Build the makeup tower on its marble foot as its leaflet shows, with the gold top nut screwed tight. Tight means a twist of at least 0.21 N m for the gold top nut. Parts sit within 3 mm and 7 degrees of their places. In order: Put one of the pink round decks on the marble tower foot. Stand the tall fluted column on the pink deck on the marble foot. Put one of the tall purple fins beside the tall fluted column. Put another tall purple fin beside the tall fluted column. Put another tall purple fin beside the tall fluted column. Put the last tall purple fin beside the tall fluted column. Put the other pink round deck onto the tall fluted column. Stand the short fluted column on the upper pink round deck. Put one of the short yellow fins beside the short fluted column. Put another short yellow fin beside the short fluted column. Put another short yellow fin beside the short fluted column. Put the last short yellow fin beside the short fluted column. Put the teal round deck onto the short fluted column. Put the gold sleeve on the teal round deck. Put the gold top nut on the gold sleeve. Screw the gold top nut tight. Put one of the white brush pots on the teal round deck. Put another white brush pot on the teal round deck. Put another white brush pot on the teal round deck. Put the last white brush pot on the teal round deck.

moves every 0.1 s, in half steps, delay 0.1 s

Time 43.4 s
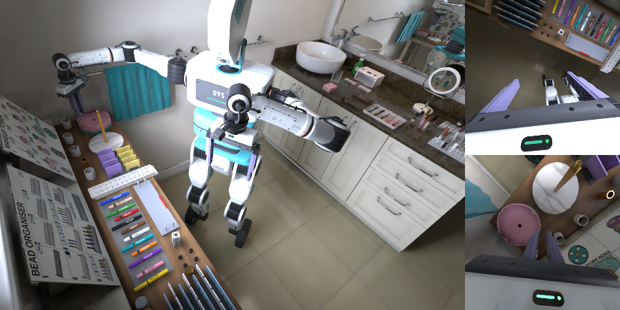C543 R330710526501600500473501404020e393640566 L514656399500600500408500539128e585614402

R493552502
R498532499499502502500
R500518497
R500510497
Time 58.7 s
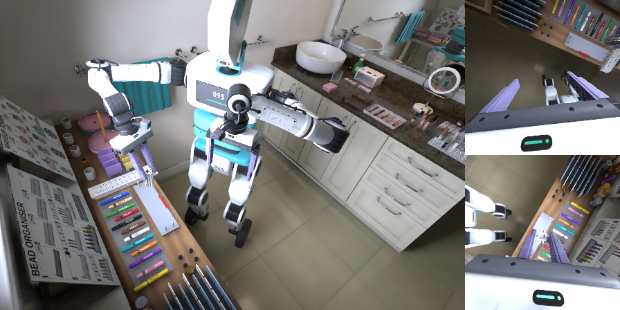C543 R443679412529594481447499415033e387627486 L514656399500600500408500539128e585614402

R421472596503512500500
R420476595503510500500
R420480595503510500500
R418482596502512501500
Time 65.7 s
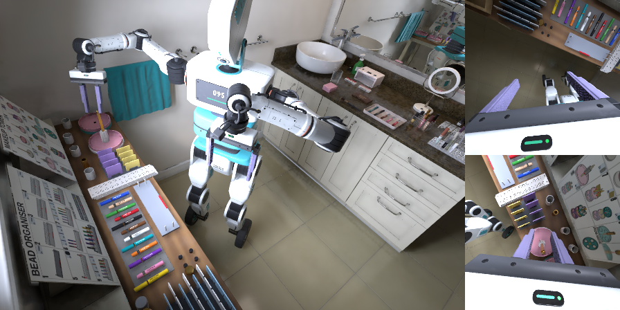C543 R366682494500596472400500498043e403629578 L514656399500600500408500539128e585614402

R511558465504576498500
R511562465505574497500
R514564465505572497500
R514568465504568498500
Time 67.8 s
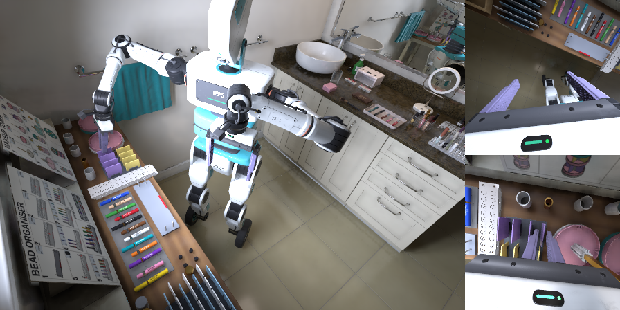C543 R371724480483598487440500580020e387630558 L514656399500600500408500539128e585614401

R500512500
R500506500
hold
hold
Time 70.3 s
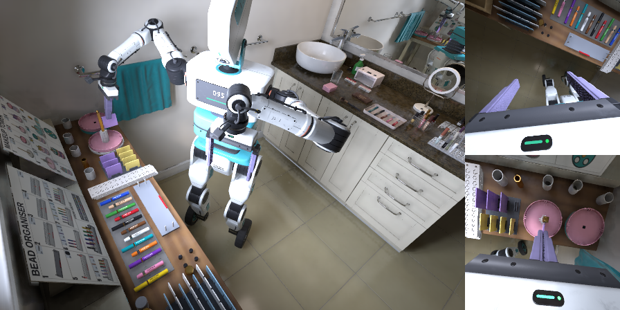C543 R368704517484598487438500578002e418618587 L514656399500600500408500539128e585614402

hold
R500502500
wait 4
R500500500500502500500
R502502501500504500500
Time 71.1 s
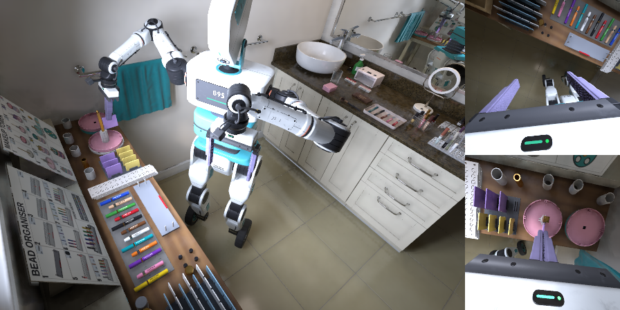C543 R368705517483598487438500578002e418618587 L514656399500600500408500539128e585614402

R502506501
R502510501
R500512500
R498512499
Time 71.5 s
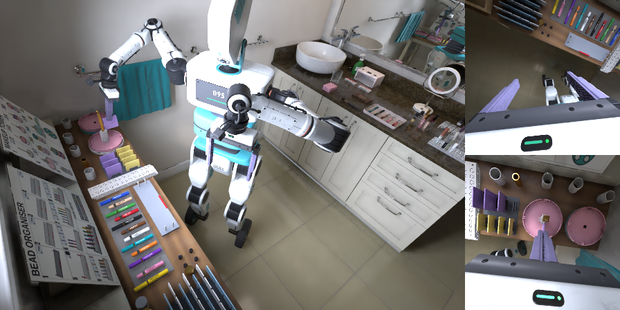C543 R369706517483598488439500579002e418618587 L514656399500600500408500539128e585614402

R500510500
R500510500
R500510500
R500512500
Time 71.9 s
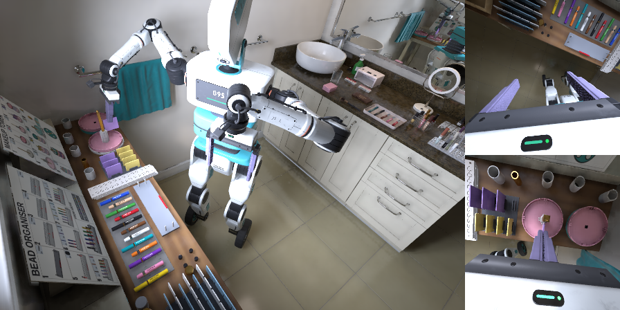C543 R369709517483598488439500579002e417618586 L514656399500600500408500539128e585614402

R500512500
R500510500
R498510499
R498512499
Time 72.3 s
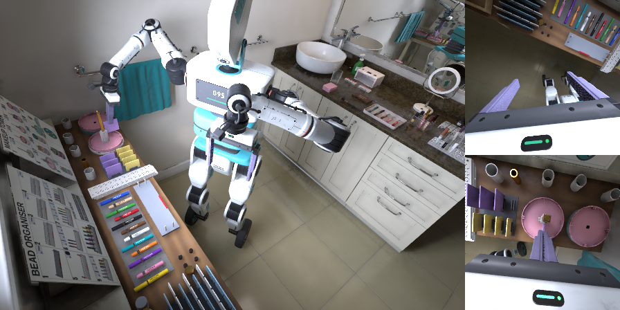C543 R369711517483598488439500579002e416618586 L514656399500600500408500539128e585614402

R500512500
R500510500
R500510500
R500510500
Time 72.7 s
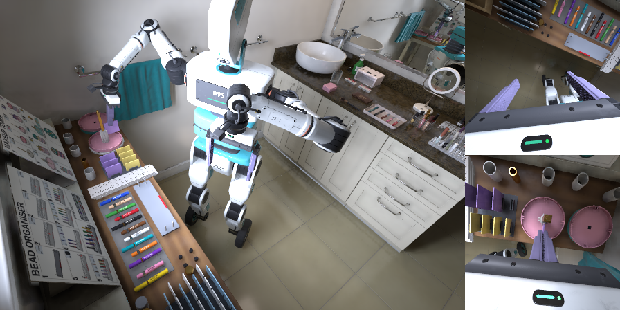C543 R369714517483598488439500579002e415618585 L514656399500600500408500539128e585614402

R500510500e497510500
R500512500
R498512499
R500510500
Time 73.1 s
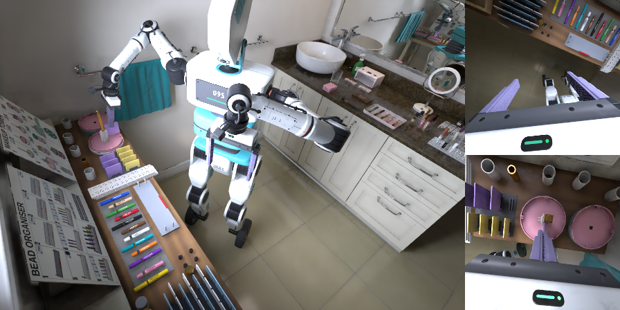C543 R368716517483598487439500579002e413620585 L514656399500600500408500539128e585614402

R500510500
R500510500
R500512500
R500512500
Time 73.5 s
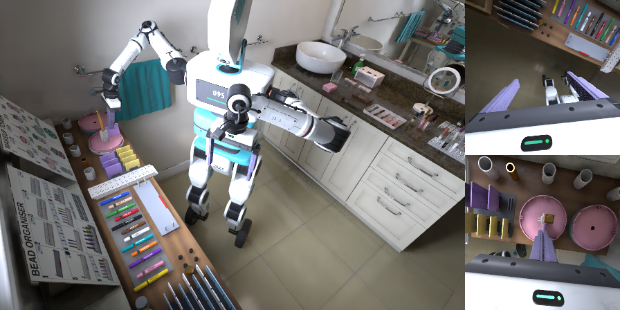C543 R368718517483598487439500579002e413620584 L514656399500600500408500539128e585614401

R500510500
R500510500
R500512500
R500512500
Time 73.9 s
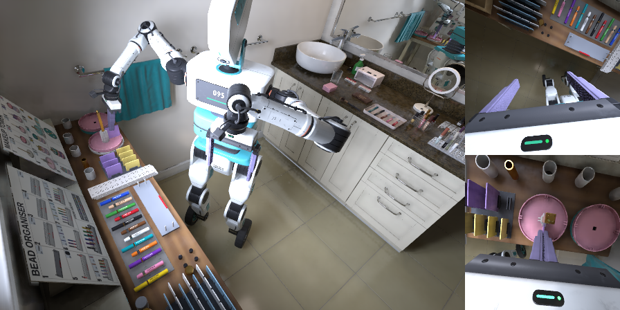C543 R368721517483598487439500579002e412620584 L514656399500600500408500539128e585614402

R502510501
R500506500
R500502500
hold
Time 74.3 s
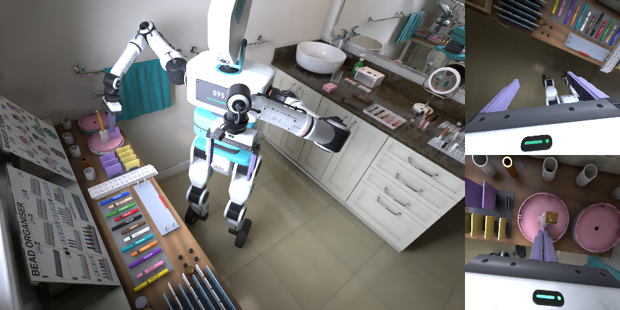C543 R368723517483598487439500579002e411621583 L514656399500600500408500539128e585614401

hold
R500500500500500500518
hold
hold
hold
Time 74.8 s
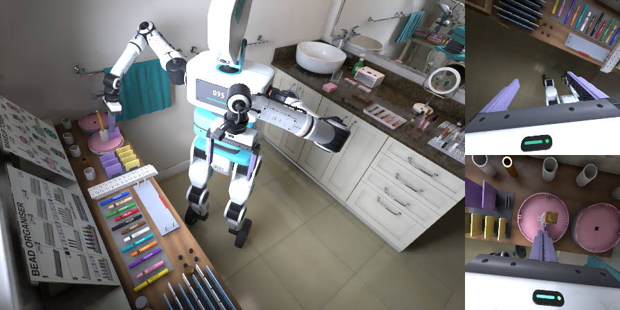C543 R368723517483598488439500579012e411621583 L514656399500600500408500539128e585614402

hold
R500488500
R500472500
R515452497
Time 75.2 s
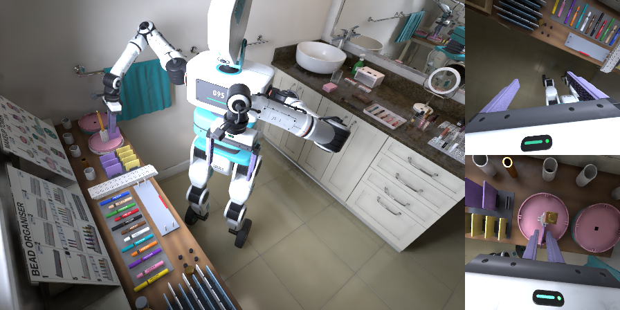C543 R368722517483598487439500579020e411620583 L514656399500600500408500539128e585614402

R539436493e536486519
R548444467e514496509
R545468426498502499500e462514477
R528492394
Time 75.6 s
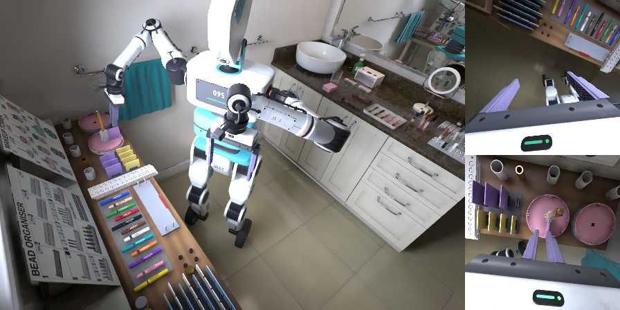C543 R375710513483598487439500579020e416618586 L515656399500600500408500539128e585614401

R508506377
R495516374
R491522379500500500500
R491528404
